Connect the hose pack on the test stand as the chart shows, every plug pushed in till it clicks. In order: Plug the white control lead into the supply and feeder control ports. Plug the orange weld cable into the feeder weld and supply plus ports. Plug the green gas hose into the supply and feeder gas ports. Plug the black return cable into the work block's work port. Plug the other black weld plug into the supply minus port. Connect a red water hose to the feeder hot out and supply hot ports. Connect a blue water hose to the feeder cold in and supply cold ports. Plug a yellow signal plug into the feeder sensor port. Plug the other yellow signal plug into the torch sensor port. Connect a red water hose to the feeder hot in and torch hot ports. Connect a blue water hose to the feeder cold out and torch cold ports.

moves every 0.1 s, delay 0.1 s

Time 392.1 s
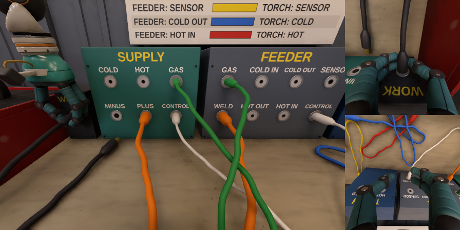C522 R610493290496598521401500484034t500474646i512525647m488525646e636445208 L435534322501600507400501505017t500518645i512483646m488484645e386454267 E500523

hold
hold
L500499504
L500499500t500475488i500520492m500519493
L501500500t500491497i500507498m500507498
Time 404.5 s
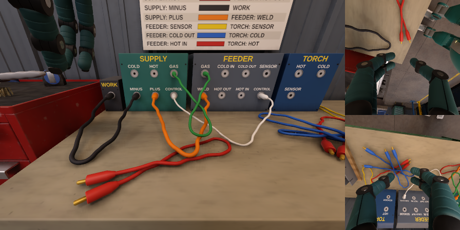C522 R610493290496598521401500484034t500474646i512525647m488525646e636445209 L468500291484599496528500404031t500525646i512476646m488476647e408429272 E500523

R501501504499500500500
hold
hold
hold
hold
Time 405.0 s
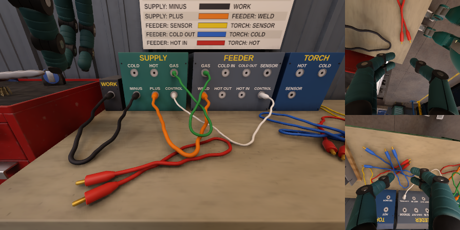C522 R611493290496598521401500484034t500474646i512525647m488525646e636445208 L468500291484599495528500404031t500525646i512476646m488476647e408428271 E500523

R500501501
hold
hold
L500508500
L500519500
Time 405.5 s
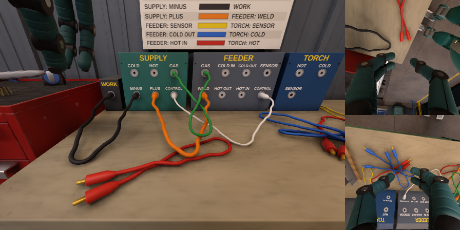C522 R610493290496598521401500484034t500474646i512525647m488525646e636445208 L468500291484599495528500404031t500525646i512476646m488476647e408428271 E500523

L500530501
L499538501
L499546501
L499551501e506523513
L500548500e507521512
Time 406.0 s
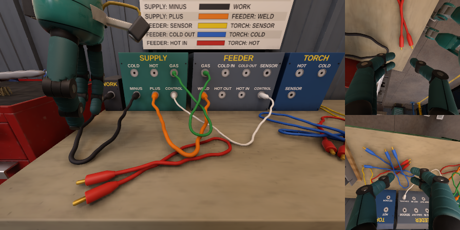C522 R610493290496598521401500484034t500474646i512525647m488525646e636445208 L468520291483598495528500404031t500525646i512476646m488476647e409437276 E500523

L500540500
L500530500
L499521500
L499511500
hold
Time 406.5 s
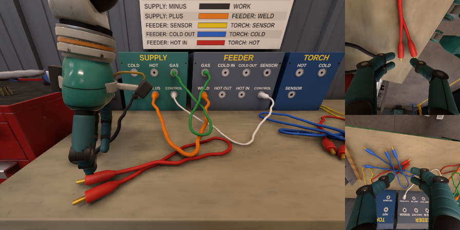C522 R610493290496598521401500484034t500474646i512525647m488525646e636445208 L468537291483598495528500404031t500525646i512476646m488476647e411446281 E500523

hold
hold
L500507503503499499500t500499500
L500516505506498498500t500491497i500507498m500507498
L499521504506498498500t500496500i500503500m500503500
L499522503504498499500t500492498i500506499m500506499
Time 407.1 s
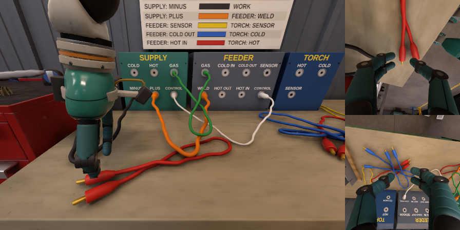C522 R611493290496598521401500484034t500474646i512525647m488525646e636445208 L468540292485599499529504404029t500523645i512477646m488477646e411448281 E500523

L499520502t500484494i500513496m500513496
L498516500501500500500t500497500i500502500m500502500
L498509500t500506502i500497501m500497501
Lt500502502i500499501m500500501
Lt500486494i500511496m500511496
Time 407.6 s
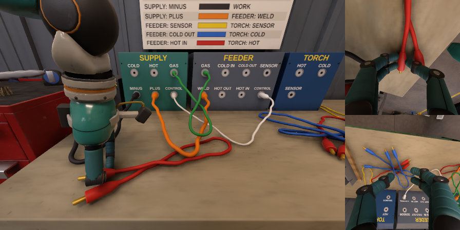C522 R610493290496598521401500484034t500474646i512525647m488525646e636445208 L467549293486599503531507405015t500515644i512483645m488483645e411453282 E500523

Lt500475487i500521491m500522491
Lt500472484i500523490m500524489
Lm500524489
hold
hold
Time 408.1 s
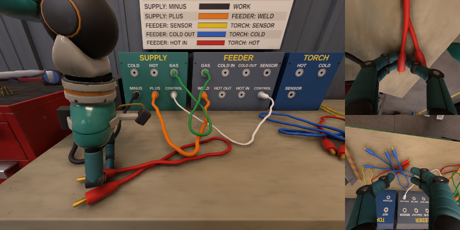C522 R610493290496598521401500484034t500474646i512525647m488525646e636445208 L467549293486599503531507405011t500513642i512485645m488484645e411454282 E500523

R490503500500496500500t500503499i500498499m500499500 L501492501500500501500e503492499
R478506500500490500500t500506499i500495499m500497500 L503482502499500502500e506486499
R466509499500484500500t500502499i500498499m500499500 L504472507499501503500
R456512498499480500500t500499500i500500501m500499500 L502469512498502503500
R446514498499476500500i500502501 L495472525497505502500
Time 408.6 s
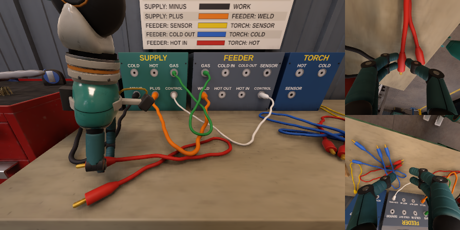C522 R599496290493598520406500467028t500478645i512522646m488524646e636444211 L468541295483598502529507405011t500513642i512485645m488484645e413449282 E500523

R439516498499473500500 L489480536496509502500
R436517499500471500500 L487486541496510501500
R435517499500471500500e487495546 L489489539497510500500
R435517498500471500500e481493551 L492492531498508501500
R436517498500470500500e475496554 L495494522498506501500
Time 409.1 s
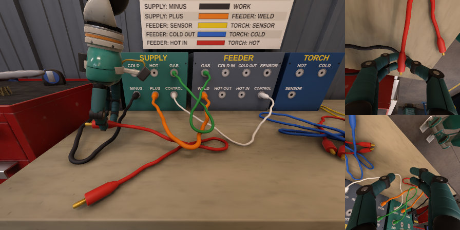C522 R566505289486598513435500424031t500476645i512524647m488524646e632442230 L463532314481598499514501401011t500513642i512485645m488484645e412447281 E500523

R436517498499471500500e469497556 L497497512
R435518498499471500500
R435516498500471501500
R435518497500471501500
R436517498500471500500e446508547
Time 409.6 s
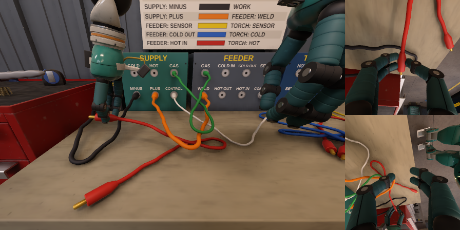C522 R531514288482598502484499401031t500476645i512524647m488524646e613442261 L462531318480598498510500400011t500513642i512485645m488484645e414448282 E500523

R435517498500471500500e440509542
R435517498501471500500e438513536
R435518498501471500500e436517530
R435518498500472500500e434519523
R437518498500473500500e435520516
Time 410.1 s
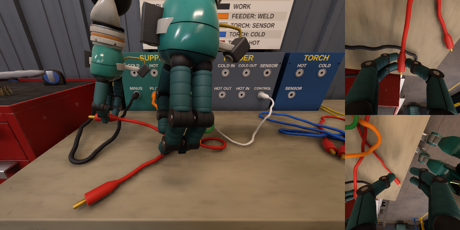C522 R496523287484599493538499407031t500476645i512524647m488524646e580448283 L462531318480598498510500401011t500513642i512485645m488484645e414448282 E500523

R445520498501478501500e443520509 L500500500500500499500
R456521498501485501500e454519504 L500500500
R469518499501492501500
R480515500500496500500
R491509500
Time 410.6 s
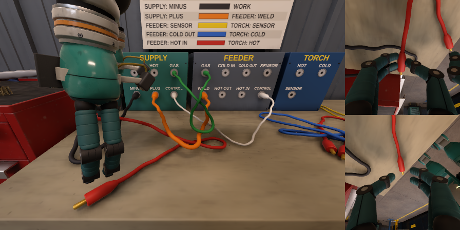C522 R471534286487599489564499423031t500476645i512524647m488524646e552458288 L462530318481598498510500400011t500513642i512485645m488484645e414448282 E500523

R497503500
hold
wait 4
R501499501
hold
hold
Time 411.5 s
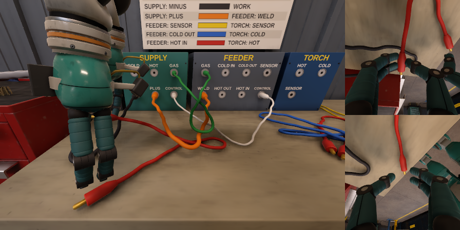C522 R470535286487599488564499424031t500476645i512524647m488524646e549460288 L462530318481598498510500400011t500513642i512485645m488484645e414448282 E500523

hold
Li500521491m500525488
hold
hold
hold
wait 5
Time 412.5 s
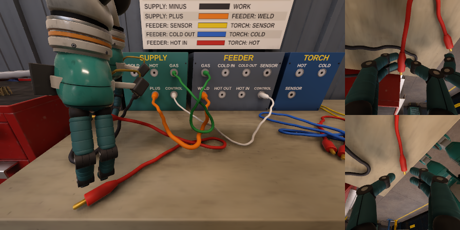C522 R470535286487599488564499423031t500476645i512524647m488524646e549460288 L462530318481598498510500400011t500513642i512485646m488484645e413448282 E500523

hold
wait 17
R502509501499497499500
R504518503497494498500
R504524502497493497500
R502524500498495498500
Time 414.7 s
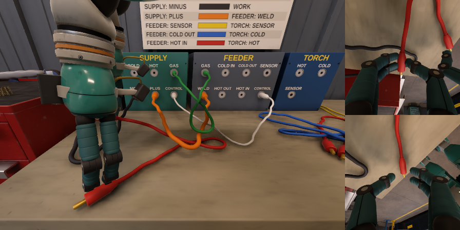C522 R471539287489598486568497426031t500476645i512524647m488524646e549463288 L462531318481598498510500400011t500513642i512485646m488484645e413448282 E500523

R500522499499497499500e493512499
R498518499e494508499
R498510498
R500504499
Rt500503501i500494500m500496501
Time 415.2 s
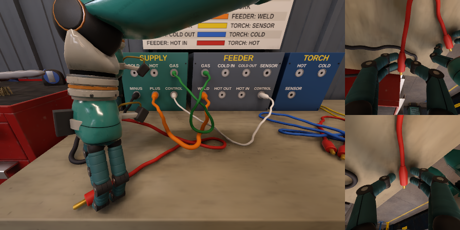C522 R471548287492598484571494430030t500476645i512524647m488524646e546469288 L462531318481598498510500400011t500513642i512485646m488484645e413448282 E500523

hold
hold
Rt500504500i500494499m500494499
Rt500505500i500494500m500494500
Rm500494500
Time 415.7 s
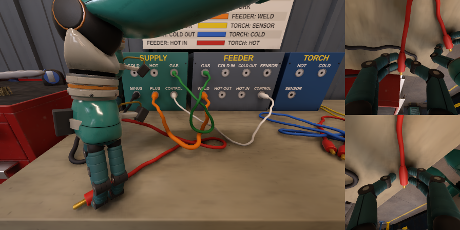C522 R471548287491598484571495430024t500478645i512519647m488519647e546468288 L462531318481598498510500400011t500513642i512485646m488484645e414448282 E500523

Rt500505500i500495500m500495500
Rt500505500i500495500m500494500
R501504499t500500499i500494500m500497500
Rt500506498i500495498m500495498
Rt500520491i500486493m500486493
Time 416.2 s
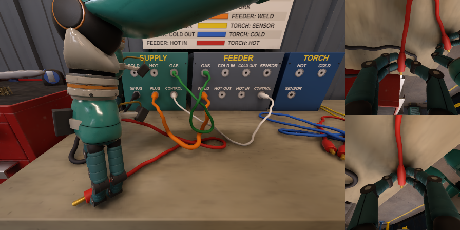C522 R471548287492598484571495430016t500481646i512514647m488513648e546468288 L462531318481598498510500400011t500513642i512485646m488484645e413448282 E500523

Rt500531484i500478489m500477488
Rt500534481i500476488m500475487
hold
Rt500532482
hold
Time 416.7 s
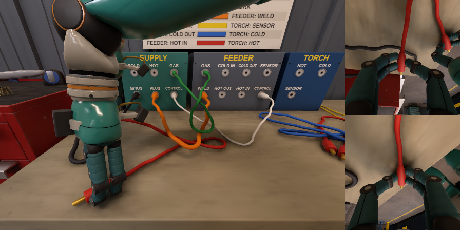C522 R471548287492598484571495430012t500483644i512512646m488511646e546469288 L462530318481598498510500400011t500513642i512485646m488484645e413448282 E500523

hold
hold
hold
hold
hold
hold
hold
hold
hold
hold
hold
hold
hold
hold
hold
hold
hold
hold
hold
hold
hold
hold
Lm500526487
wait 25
Rm500475486
hold
hold
hold
hold
hold
hold
hold
hold
hold
hold
hold
hold
hold
hold
hold
hold
R501494498500501501500 L496495497500500501500
R500484496501502503500 L492490494500499501500
R498472495501502505500t500529485i500478490m500476488 L488484491500498502500
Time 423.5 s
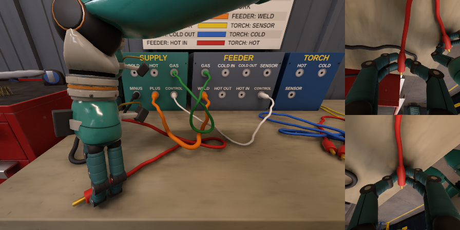C522 R471547286491598484571495430012t500483644i512512646m488511646e546468288 L462530318480598498510500400011t500513642i512485646m488484645e413447282 E500523

R497466493500502505500t500524489i500483493m500481491 L486480489500498503500e491484491
R498460491498503506500t500523490i500484493m500482491e513479499 L483475488499498505500e492481489
R498456490495503506500e515479499 L481471487498498507500e493481489
R498453489494503506500e514482499 L480468487498497507500
R498455488494503506500t500525488i500482492m500480490e514486499 L480470487498497508500
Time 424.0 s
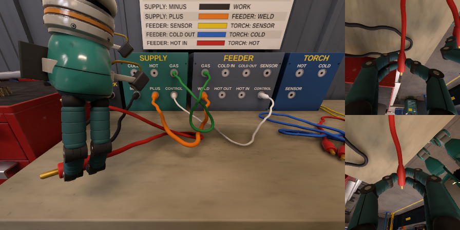C522 R469528283480597483568501426012t500483645i512512646m488512646e554458288 L453518312473596497513501401011t500513642i512485646m488484645e408439276 E500523

R498453489494503506500t500523489i500483492m500481491e513483497 L481467488499498508500
R499453490494504506500t500526487i500481491m500479489e512483497 L482465489499498507500
R500453492495504505500t500524488i500482492m500480490e512484497 L484464490498498507500
R501454494496505505500t500523489i500483492m500481491e511484496 L487462491498499506500
R502452496496505504500e511481494 L490458493499500505500
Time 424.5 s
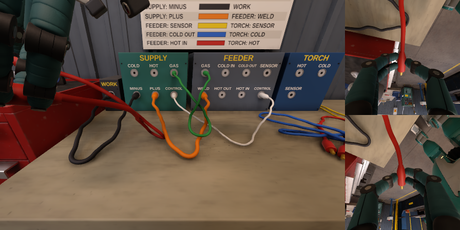C522 R469503277469592475563501422012t500483645i512512646m488512646e561449287 L443500306461592493517500402011t500513642i512485646m488484645e404430270 E500523

R504453497496505504500t500525488i500482492m500480491e510480494 L492457493499500505500e505474485
R504454498497506504500t500523489i500484492m500482491e510481494 L493459494499500505500e511469482
R504457499498506503500e508483493 L494460495499501505500e512469481
R503465499498504502500t500525488i500482492m500480490e505486494 L496467496499501504500e510475484
R501476499498503502500t500523489i500484493m500481491e503490496 L496478497e507485490
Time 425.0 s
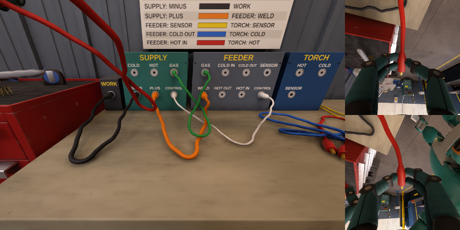C522 R470477275459588475554501416012t500483645i512512646m488512646e566439283 L438477302453588492517500401011t500513642i512485646m488484645e407416261 E500523

R501489500 L497491499
Rt500525488i500482492m500480491 L499496500500500501500
Lt500475486i500521491m500527486
Rt500524489m500481491
Rt500526487i500481491m500479490
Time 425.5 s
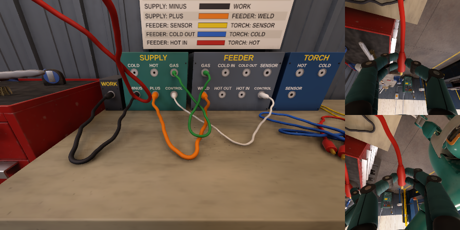C522 R471471275457586474552500415012t500483645i512512646m488512646e568436282 L437471301450586492516500401011t500513642i512485646m488484645e409412258 E500523

Rt500524488i500482492m500480491 L500500500
R500501500
R500501500t500526487i500481491m500479490
Rt500525488i500482492m500480491
Rt500524489i500483493m500481491
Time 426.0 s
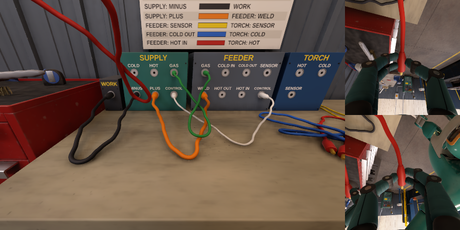C522 R470471275457586474552500415012t500483645i512512646m488512646e568437282 L437471301450586492516500401011t500513642i512485646m488484645e409412258 E500523

Rt500526487i500481491m500479490
Rt500524488i500482492m500480491
hold
Rt500523489i500483492m500481491
Rt500525488i500482492m500480491
Rt500524489i500483492m500481491
Rt500525488i500482492m500480491
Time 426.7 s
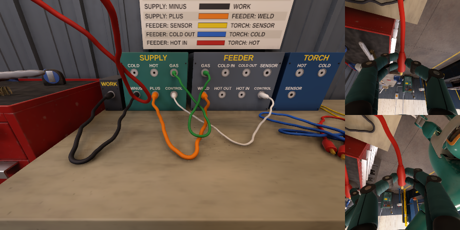C522 R470471275457586474552500415012t500483645i512512646m488512646e567437282 L437471301450586492516500401011t500513642i512485646m488484645e409412258 E500523

Rt500524488
hold
Rt500525488
Rt500524489i500483492m500481491
Rt500525487i500481491m500479490
hold
Rt500524488i500482492m500481491
R501500502500502499500t500525487i500481491m500480490 L500500501500501499500
R504500507501507499500t500524489i500483492m500481491 L499500503500505499500
R508500512501513499500t500523489 L498499506500511498500
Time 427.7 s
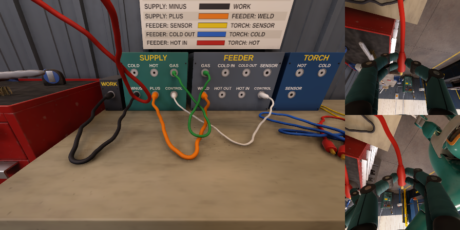C522 R471471275457587475551500414012t500483645i512512646m488512646e568436282 L437471302450586492516500401011t500513642i512485646m488484645e409412258 E500523

R513500518501520498500t500524489 L498499508500517497500
R515499522501525497500t500523489 L498500510500520497500
R515499523501528496500e516482488 L497500510500523497500
R515499523501530495500e512480487 L496500510500524496500
R514499522500530496500e509481487 L496499510499524496500
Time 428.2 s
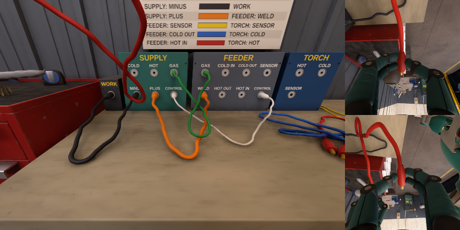C522 R477471285455589493516500401012t500483645i512512646m488512646e576431278 L436471306455589507484500401011t500513642i512484646m488484645e403413256 E500523

R513500520500530496500e505482488 L496499509499524497500
R512500518500530496500e500482489 L497499509499525497500
R511500517499530496500e496483490 L497500508498525497500
R510499517499530496500e493484491 L497499508498525497500
R509499516498530496500e490485492 L497500507497525497500
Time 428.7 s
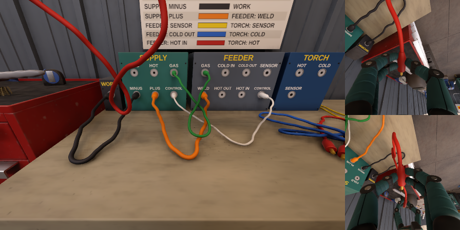C522 R484471296464592516461500408012t500483645i512512646m488512646e578422272 L435471312468592523442500418011t500513642i512484646m488484645e395417252 E500523

R509501516498531496500e487487494 L497501507496524497500
R510499517498530497500t500525488i500481491m500480491e488488494 L497499508497524497500
R511500518497530497500t500528485i500478489m500478489e487491496 L496500509497525498500
R512499521497530497500t500531483i500476488m500476488e487493497 L497498510497525498500
R514500524497530498500t500532482i500475487e485495499 L497500511496525499500
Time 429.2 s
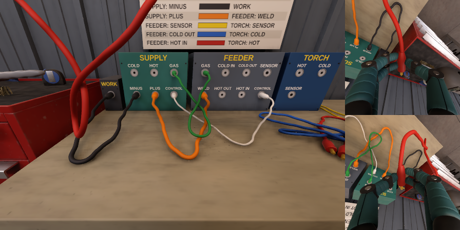C522 R490471306481595527417500443012t500483645i512512646m488511646e572415269 L433471316485595529412500453011t500512642i512484646m488484645e387422249 E500523

R516500528497529498500e487499501 L496500514496524499500
R519500532497526499500e490502503 L496500516497522499500
R520500532498521499500e493504504 L496499516498518500500
R517502527499514499500e494506506 L497501512498512500500
R511499519500508500500e497503503 L498499508499507500500
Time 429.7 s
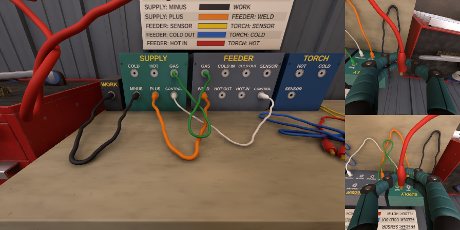C522 R500471321498596526400500490012t500483645i512512646m488511646e566416270 L432471324498596526400500492011t500512642i512484646m488484645e386425251 E500523

L498499504
R502500502
L500499500500501500500
hold
R500501500
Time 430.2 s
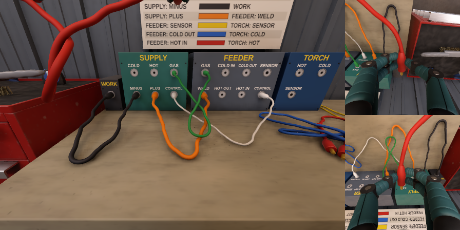C522 R503471326499596526400500498012t500483645i512512646m488511646e565416271 L431470326500597526400500498011t500512642i512484646m488484645e387426252 E500523

hold
B502496500
B505491500
B508485500
B511480500
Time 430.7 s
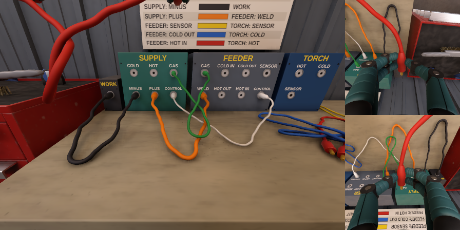C522 R503471326499596526400500498012t500483645i512512646m488511646e566416271 L431471326500597526400501498011t500512642i512484646m488484645e387426252 E500523

B514475500
Lt500476487i500522490 B516472500
B518468500
B519466500
B520464500
